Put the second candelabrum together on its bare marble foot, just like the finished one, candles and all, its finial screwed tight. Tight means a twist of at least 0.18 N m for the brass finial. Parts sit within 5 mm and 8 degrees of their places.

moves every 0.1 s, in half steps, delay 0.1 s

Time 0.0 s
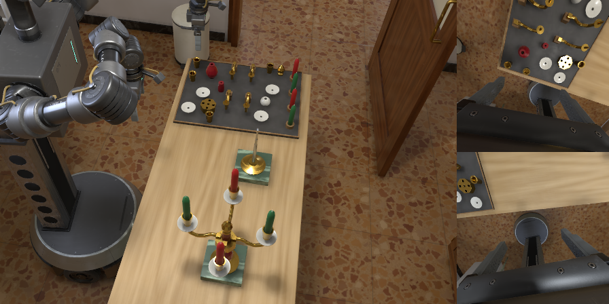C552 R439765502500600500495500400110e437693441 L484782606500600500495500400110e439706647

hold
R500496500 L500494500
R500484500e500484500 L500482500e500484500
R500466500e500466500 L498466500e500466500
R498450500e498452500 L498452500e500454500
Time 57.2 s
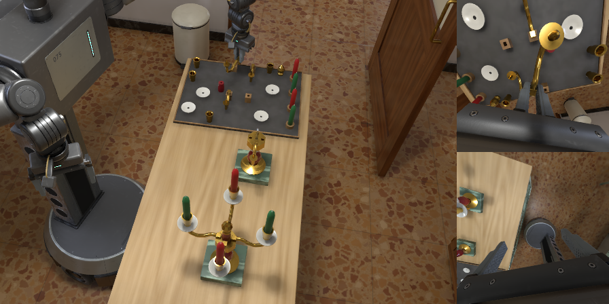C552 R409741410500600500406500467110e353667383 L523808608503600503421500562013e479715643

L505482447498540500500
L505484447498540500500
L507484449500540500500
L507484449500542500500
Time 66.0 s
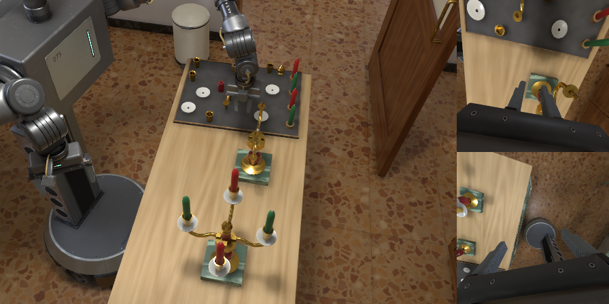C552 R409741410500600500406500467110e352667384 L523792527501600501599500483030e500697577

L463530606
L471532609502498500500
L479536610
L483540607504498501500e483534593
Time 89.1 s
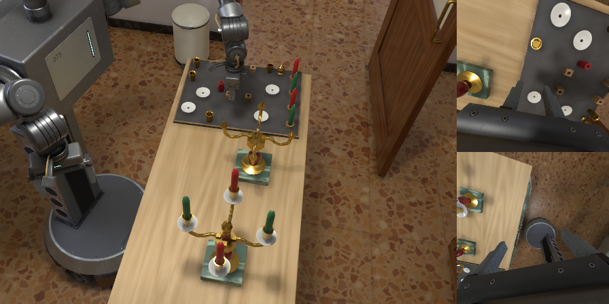C552 R409741410500600500406500467110e352667384 L515805558500600500510500599040e497706608

L475536611500496500500e456544605
L475538609500496500500e453536594
L475544607502494500500e448540590
L476548600e449542578
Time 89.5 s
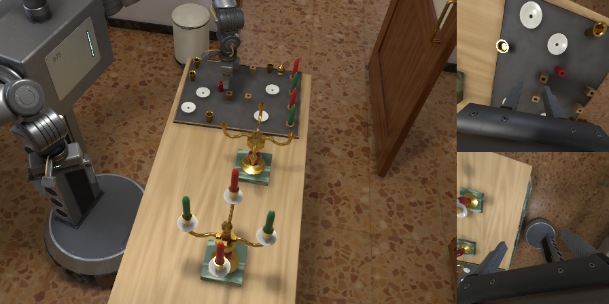C552 R409741410500600500406500467110e352667384 L509813583500600499507501600040e486715634

L479548580e458536561
L486544555500498500500
L492532527
L497516510
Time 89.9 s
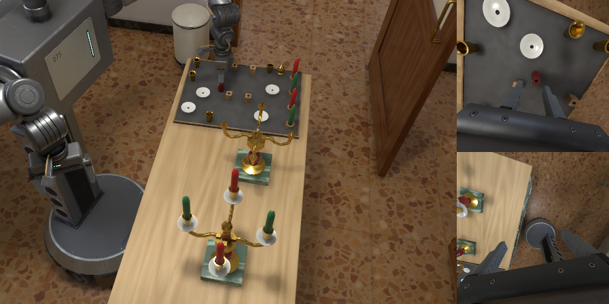C552 R409741410500600500406500467110e352667384 L506822597500600500505500600040e480720642

hold
hold
hold
L502522500
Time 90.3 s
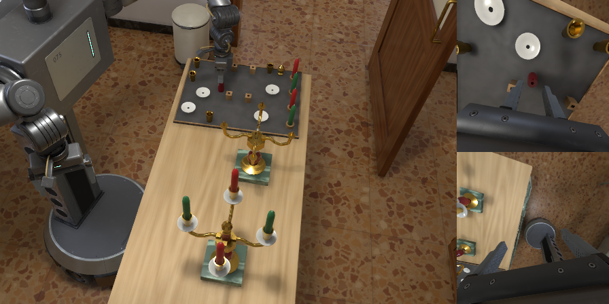C552 R409741410500600500406500467110e352667384 L505824598500600500505500600040e480721642

L504546497
L504552497
L504542499
L502528500
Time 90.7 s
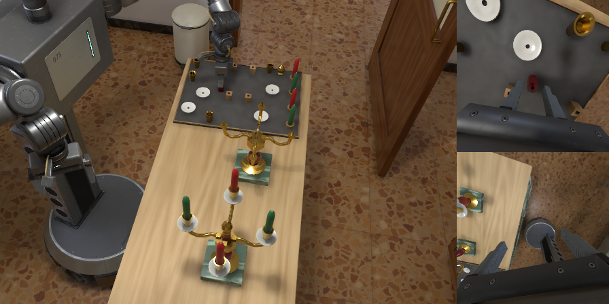C552 R409741410500600500406500467110e352667384 L506831598499600500505500600040e482724640

L500516500e498518500
hold
hold
hold
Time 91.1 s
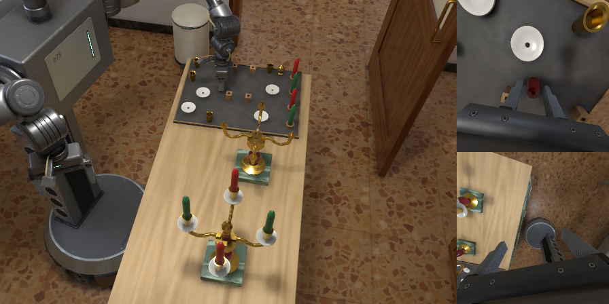C552 R409741410500600500406500467110e352667384 L506835598500600500505500600040e482728639

L500500500500500500470
hold
L498500500
hold
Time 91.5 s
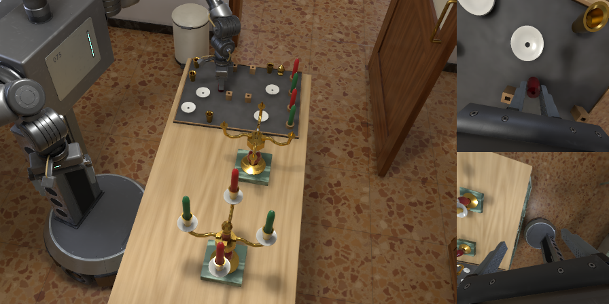C552 R409741410500600500406500467110e352667384 L506835598500600500505500600024e482728639

L498498500
L500484500
L502468498
L505456489
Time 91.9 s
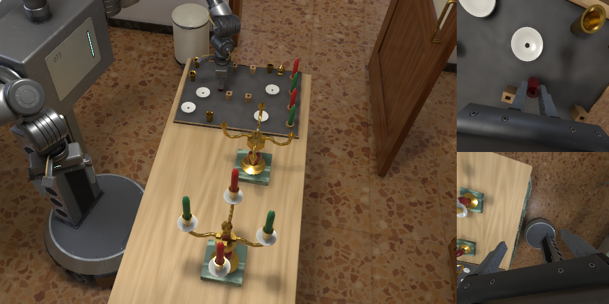C552 R409741410500600500406500467110e352667384 L506832598500600500505500600023e481726640

L505450479
L508456469
L509468464
L508482475
